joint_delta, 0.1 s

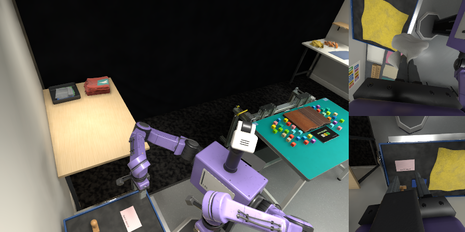R joints 113 56 96 108 57 140 10, 436 -223 1210, 0 0 -100, 12 99 0, 44. L joints 150 26 69 72 75 152 -114, 437 152 1402, 0 1 -100, -99 11 0, 6. Torso joints 809. Base. Camera 787 275 2219, -56 -52 -65, -73 68 8

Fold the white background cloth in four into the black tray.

L500500501500500499501494 B500500500
